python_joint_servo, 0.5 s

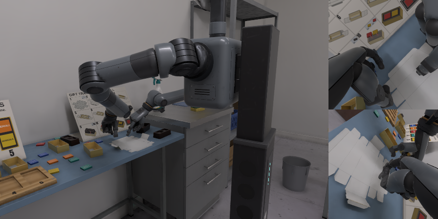R joints 35 52 -62 113 41 -43 -6, 536 -64 850, 28 -8 -96, 32 95 1, 0, tips 35 77 94, 30 110 121, 6 41 64, -13 37 60. L joints 67 49 -95 99 38 -42 72, 600 61 842, -6 0 -100, -94 34 6, 24, tips 18 -19 108, 26 -74 109, 6 -44 75, -13 -40 66. Torso joints 689. Base. Camera -266 852 1229, 54 -81 -21, -83 -55 -2
right.servo_j([0.616, 0.909, -1.085, 1.974, 0.723, -0.747, -0.111])
right.gripper.move(0.000)
right.move_thumb(0.035, 0.077, 0.094)
right.move_index(0.030, 0.110, 0.121)
right.move_middle(0.006, 0.041, 0.064)
right.move_ring(-0.013, 0.037, 0.060)
left.servo_j([1.174, 0.856, -1.655, 1.721, 0.663, -0.733, 1.261])
left.gripper.move(0.024)
left.move_thumb(0.018, -0.019, 0.108)
left.move_index(0.026, -0.074, 0.109)
left.move_middle(0.006, -0.044, 0.075)
left.move_ring(-0.013, -0.040, 0.066)
torso.move(0.689)
base.move(0.000, 0.000, 0.000)

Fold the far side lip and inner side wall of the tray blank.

right.servo_j([0.727, 0.971, -1.158, 1.921, 0.967, -0.731, -0.407])
right.move_thumb(0.035, 0.078, 0.095)
right.move_index(0.030, 0.109, 0.121)
right.move_ring(-0.013, 0.037, 0.059)
left.servo_j([1.148, 0.736, -1.624, 1.618, 0.662, -0.906, 1.428])
left.move_thumb(0.018, -0.018, 0.108)
left.move_index(0.027, -0.074, 0.109)
left.move_middle(0.006, -0.044, 0.074)
